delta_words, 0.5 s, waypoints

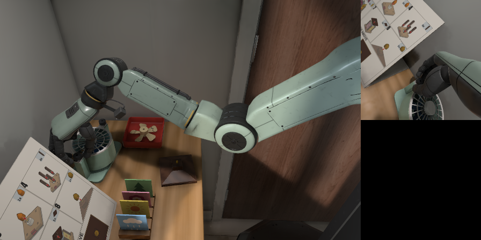R -292 561 506, -8 100 -2, -89 -8 -45, 27, tips 24 33 149, 31 79 150, 9 79 150, -13 48 79. Base. Camera 1426, 0 65 76, 100 0 0

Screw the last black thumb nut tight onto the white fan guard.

R left 3 away 2 tipaway 2 ccw 24 tipright 4t495500500i500500500m500500500r500500500 B500500500
